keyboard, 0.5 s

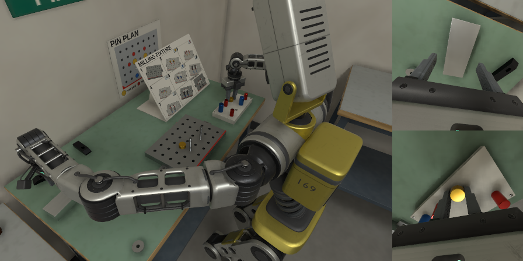R 198 701 1020, 0 100 0, 89 0 47, 29. L -419 664 441, 0 100 0, -90 0 44, 83. Base. Camera 740, 2 67 74, 100 -2 0

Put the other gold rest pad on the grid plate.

R> a1 r38 s2 x10
